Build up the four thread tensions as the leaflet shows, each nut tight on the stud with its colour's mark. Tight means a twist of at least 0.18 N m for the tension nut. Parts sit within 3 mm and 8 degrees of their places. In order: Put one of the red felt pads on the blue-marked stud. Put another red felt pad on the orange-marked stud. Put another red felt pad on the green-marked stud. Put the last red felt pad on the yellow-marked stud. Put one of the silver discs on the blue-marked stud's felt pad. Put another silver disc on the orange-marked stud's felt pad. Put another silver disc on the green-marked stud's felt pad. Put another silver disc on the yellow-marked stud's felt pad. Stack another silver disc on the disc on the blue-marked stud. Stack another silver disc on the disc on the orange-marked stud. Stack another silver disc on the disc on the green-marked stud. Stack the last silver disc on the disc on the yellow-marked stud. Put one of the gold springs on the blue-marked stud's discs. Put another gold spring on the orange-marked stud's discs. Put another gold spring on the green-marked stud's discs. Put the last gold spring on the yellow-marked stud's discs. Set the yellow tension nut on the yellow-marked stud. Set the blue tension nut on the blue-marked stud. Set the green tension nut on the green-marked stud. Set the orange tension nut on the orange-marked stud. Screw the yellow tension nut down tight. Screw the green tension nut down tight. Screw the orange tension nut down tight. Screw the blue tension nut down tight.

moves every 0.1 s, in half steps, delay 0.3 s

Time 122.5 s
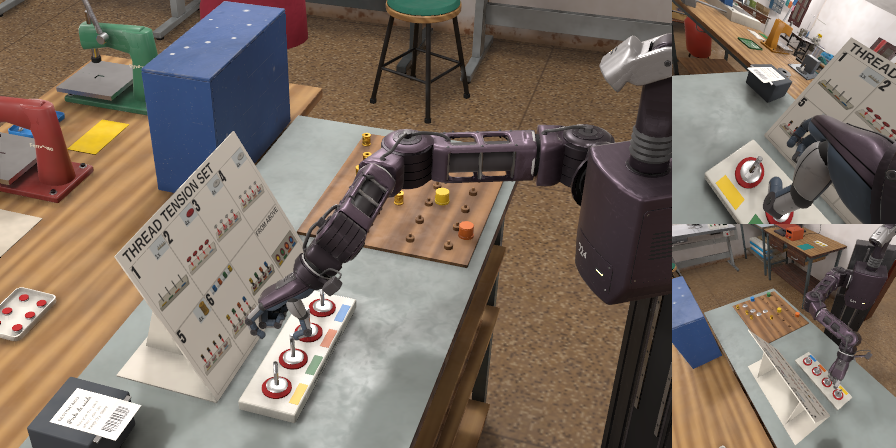C535 R470756540498598479400499507029t513511590i513568592m506537562r491533555l482533550e524714610

R537506604501490497500
R538506605499490498500
R538506605499490498500
R537506602502490499500e563502591
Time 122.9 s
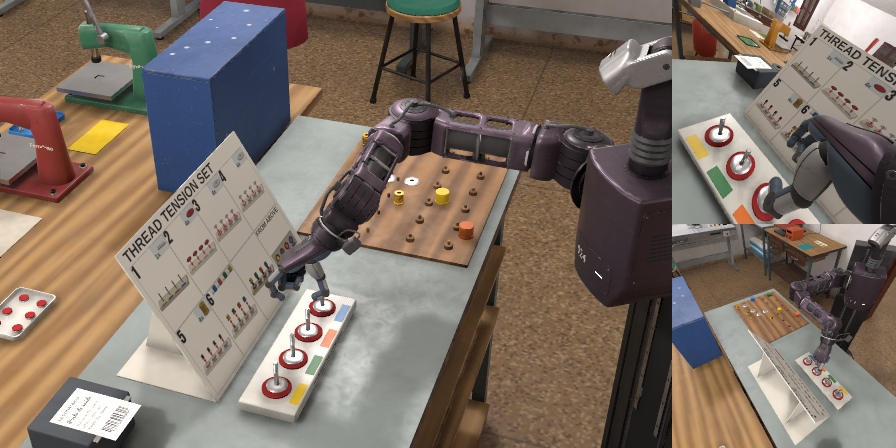C535 R477755563499598479400499500029t513511590i513568592m506537562r491533555l482533550e529712634

R535508602502488499500
R535508604500488500500
R537508604499490498500
R537504602501490497500
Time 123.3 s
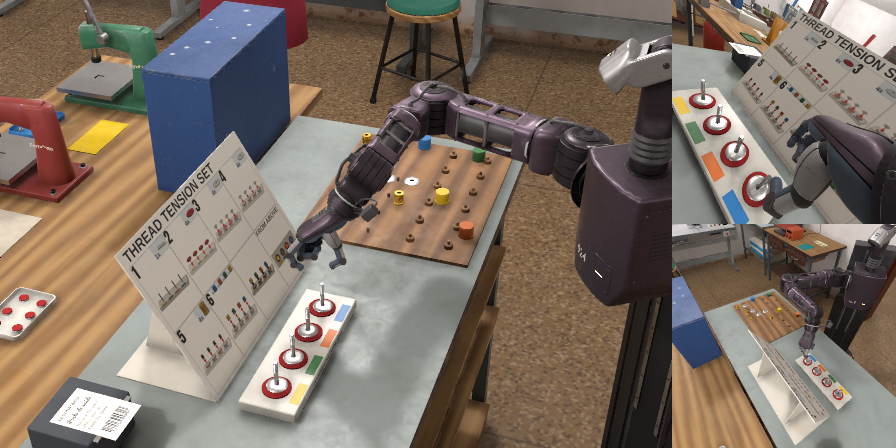C535 R485756588501598479400499492029t513511590i513568592m506537562r491533555l482533550e545713660

R535504602502488499500
R534504601500488500500
R535506602500490500500
R535506604500490500500
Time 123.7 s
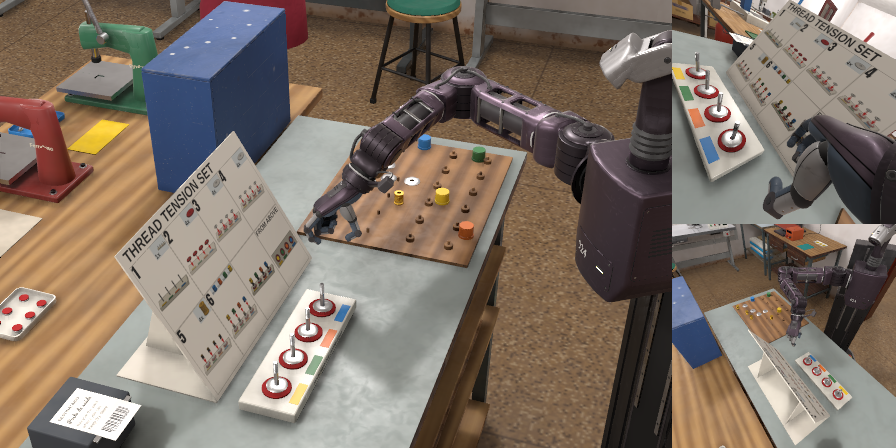C535 R492758608503598479401500485029t513511590i513568592m506537562r491533555l482533550e559714671

R535506602502490499500e577506525
R534504601502490499500e568508520
R535504602501488497500e562506514
R535504602500488500500
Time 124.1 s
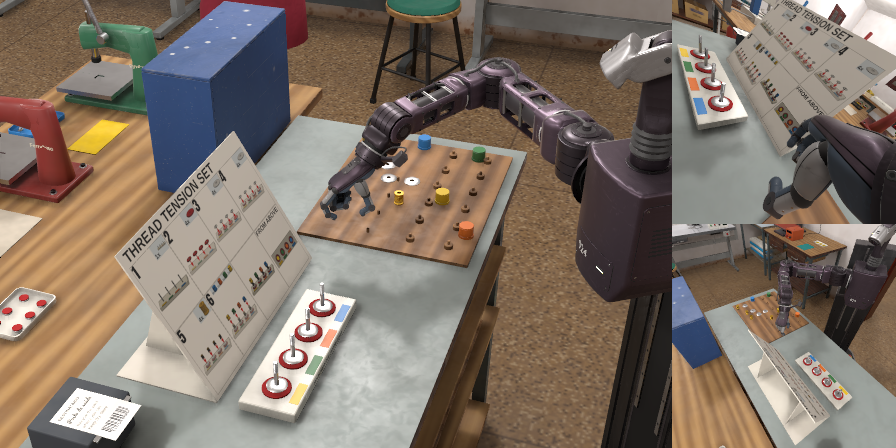C535 R500759633504598479403499476029t513511590i513568592m506537562r491533555l482533550e581715681

R535506602500490500500
R534506601502490499500
R534506601502490499500
R534506601502490499500
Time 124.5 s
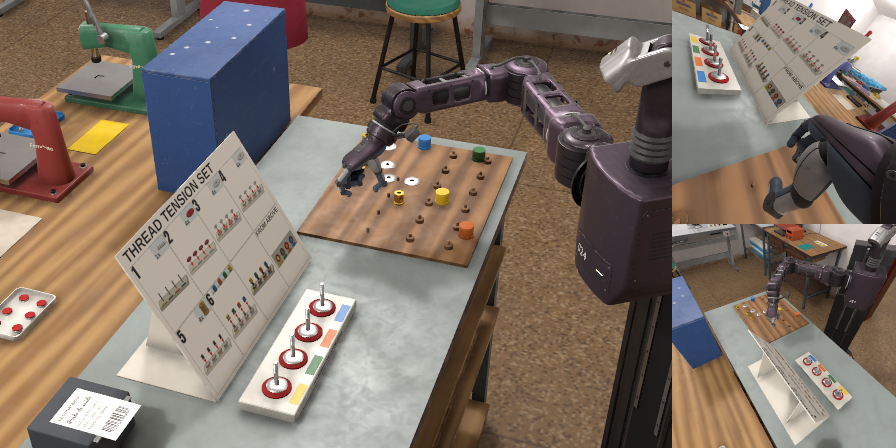C535 R507760652506598480405499470029t513511590i513568592m506537562r491533555l482533550e591715684

R534510601502490499500
R533512599502492499500
R531516593502492499500
R526522580502494499500
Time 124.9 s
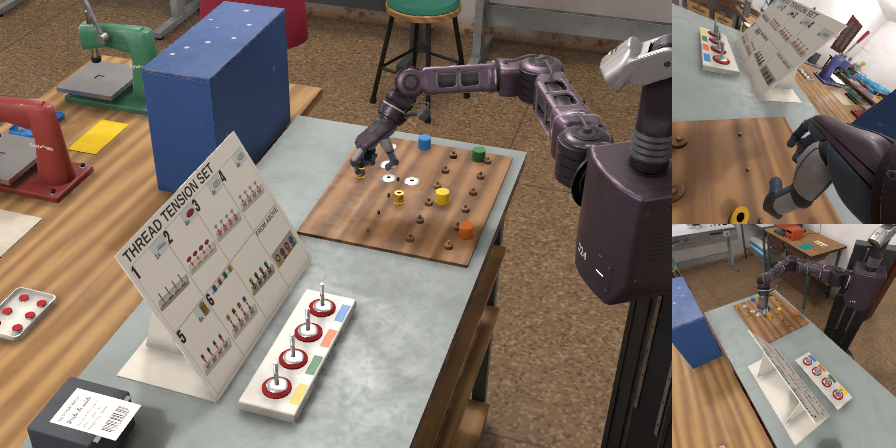C535 R515762677508598480407500462029t513511590i513568592m506537562r491533555l482533550e598716684

R518528555502496499500
R511528532502496499500
R505518513502498499500e486512497
hold
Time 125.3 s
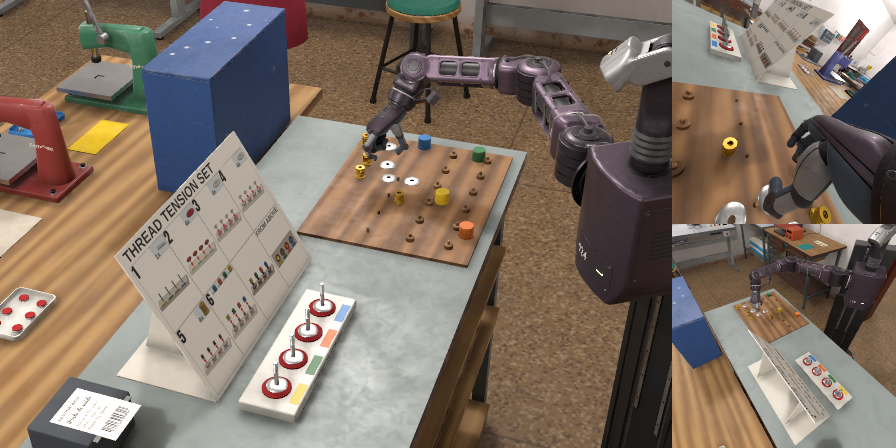C535 R521765694508598481409499458029t513511590i513568592m506537562r491533555l482533550e596717684

hold
hold
hold
hold
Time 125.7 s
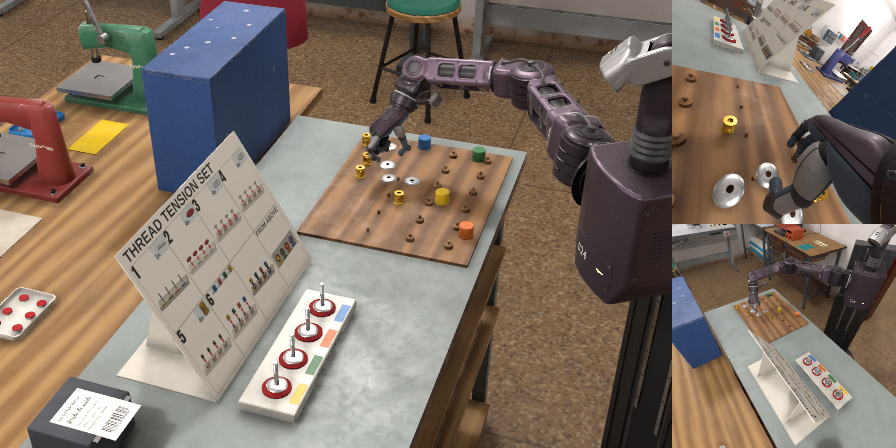C535 R522769699509598481410500456029t513511590i513568592m506537562r491533555l482533550e593718684

R498500494
hold
R499498496
R499498498
hold
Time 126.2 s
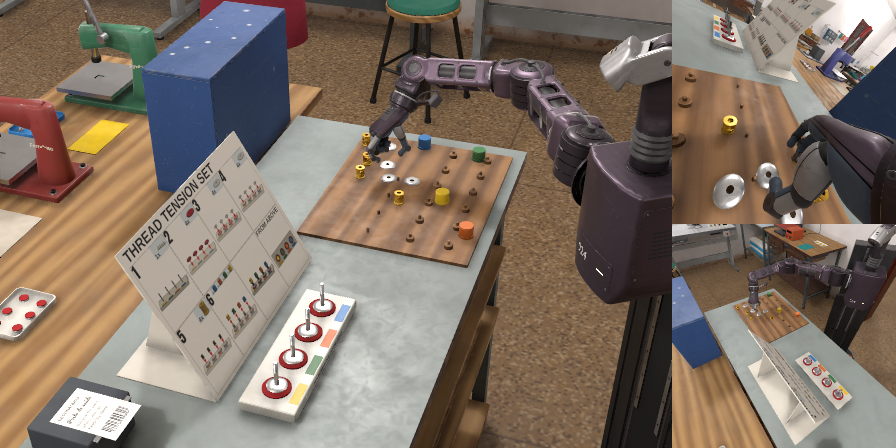C535 R522769699509598481410500457029t513511590i513568592m506537562r491533555l482533550e593718684

R499502498
R501520497
R501540497
R501548497
R501546497
